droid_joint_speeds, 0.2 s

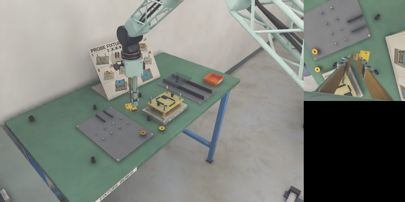R joints 5 54 76 0 51 116, 966 -78 74, -1 0 -100, 86 -51 -1, 27. Torso joints 155. Base. Camera 277 534 710, 55 -60 -57, -73 -68 1

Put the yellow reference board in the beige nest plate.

[-0.01, 0.03, 0.00, -0.02, -0.03, 0.02, 0.88, 0.000, 0.000, 0.000, 0.00]
